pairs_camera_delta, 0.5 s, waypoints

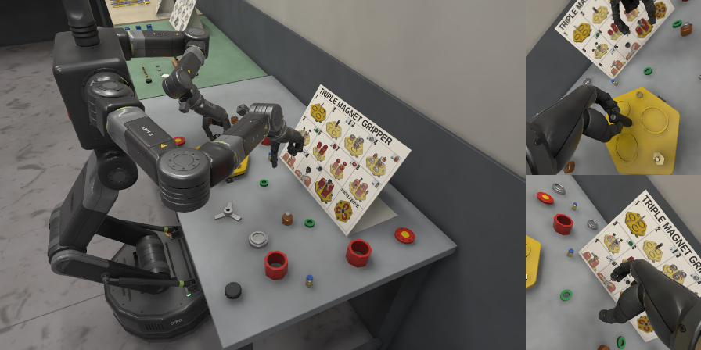R 64 -54 1046, 0 76 65, 66 -48 57, 69, tips 15 5 125, 23 89 126, 6 89 125, -10 40 66, -22 39 59. L -155 -130 1170, 0 76 65, -99 10 -11, 16, tips 16 -30 124, 23 -61 125, 6 -61 125, -10 -42 56, -22 -41 51. Base. Camera 1597, 0 -76 -65

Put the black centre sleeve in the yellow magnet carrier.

R: position x=+0 y=+0 z=+0 grip=+1 thumb thumb_x=+0 thumb_y=-1 thumb_z=+0 index index_x=+0 index_y=+0 index_z=+0 middle middle_x=+1 middle_y=+0 middle_z=+0 ring ring_x=+0 ring_y=+0 ring_z=+0 little little_x=+0 little_y=+0 little_z=+0 | L: position x=+0 y=+20 z=+17 rotation rx=+0.0 ry=+0.1 rz=-0.1 grip=-15 thumb thumb_x=+2 thumb_y=-20 thumb_z=-7 index index_x=-2 index_y=+10 index_z=-3 middle middle_x=+0 middle_y=+10 middle_z=-4 ring ring_x=+0 ring_y=+0 ring_z=+0 little little_x=+1 little_y=+1 little_z=+1 | base forward=+0 left=+0 turn_left=+0.0
